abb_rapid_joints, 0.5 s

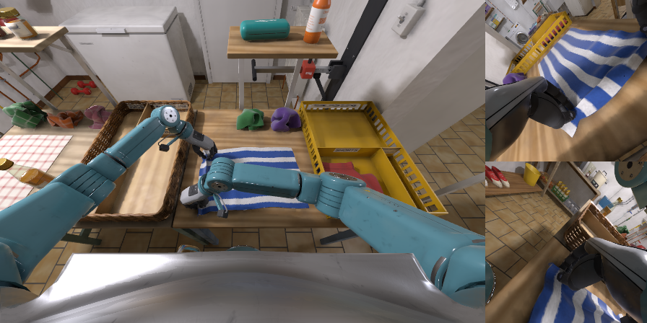R joints 49 2 -82 91 48 -59 -8, 303 151 22, 0 -2 -100, 0 100 -2, 1, tips 16 40 123, 21 57 125, 5 56 125. L joints 50 26 -47 69 77 -75 -67, 508 152 24, 0 6 -100, 0 100 6, 1, tips 16 -41 123, 20 -57 124, 4 -56 124. Torso joints 339. Base. Head 0 57. Camera 127 0 581, 54 0 -84, 0 -100 0
T_ROB_R: MoveAbsJ [49.3,2.1,-82.4,90.6,48.2,-58.8,-8.0], vmax, fine, tool0;
T_ROB_R: g_MoveTo 1.1;
T_ROB_R: Set_thumb [16.2,40.5,122.5];
T_ROB_R: Set_index [20.8,57.2,124.9];
T_ROB_R: Set_middle [4.5,55.9,124.5];
T_ROB_L: MoveAbsJ [49.6,25.9,-47.1,68.8,76.6,-74.5,-67.1], vmax, fine, tool0;
T_ROB_L: g_MoveTo 1.3;
T_ROB_L: Set_thumb [16.4,-40.5,122.7];
T_ROB_L: Set_index [20.4,-57.2,124.5];
T_ROB_L: Set_middle [4.2,-56.5,123.7];
Set_torso [338.6];
Set_base [0.0,0.0,0.0];
Set_head [0.0,57.3];

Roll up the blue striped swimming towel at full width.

T_ROB_R: MoveAbsJ [48.9,8.0,-80.1,99.0,50.0,-53.8,-8.2], vmax, fine, tool0;
T_ROB_R: g_MoveTo 0.0;
T_ROB_R: Set_thumb [17.0,49.8,119.3];
T_ROB_R: Set_index [20.4,48.3,121.6];
T_ROB_R: Set_middle [4.6,52.3,122.7];
T_ROB_L: MoveAbsJ [52.7,25.5,-48.9,73.4,73.4,-78.1,-59.6], vmax, fine, tool0;
T_ROB_L: g_MoveTo 0.0;
T_ROB_L: Set_thumb [16.7,-50.0,119.3];
T_ROB_L: Set_index [20.1,-49.3,121.4];
T_ROB_L: Set_middle [4.2,-54.1,122.9];
Set_base [0.0,-0.1,0.0];
